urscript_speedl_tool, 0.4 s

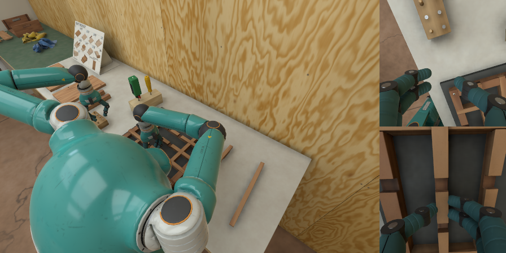R -196 755 567, 4 100 0, 63 -2 78, 12, tips 0 -15 145, 12 14 146, -12 13 147. L -469 653 698, 0 100 0, 88 0 47, 33, tips 0 26 145, 12 -25 146, -12 -25 147. Base. Camera 794, -2 73 68, 100 3 0

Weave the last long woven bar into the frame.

speedl(in_tool([-0.005, -0.003, 0.012, -0.03, 0.01, 0.00]), a=5) # right
rq_move(255) # right
set_thumb([0.000, 0.000, 0.000]) # right
set_index([0.000, 0.000, 0.000]) # right
set_middle([0.000, 0.000, 0.000]) # right
speedl(in_tool([0.000, 0.000, 0.000, 0.00, 0.00, 0.00]), a=5) # left
rq_move(187) # left
set_thumb([0.000, 0.000, 0.000]) # left
set_index([0.000, 0.000, 0.000]) # left
set_middle([0.000, 0.000, 0.000]) # left
set_base([0.000, 0.000, 0.000])
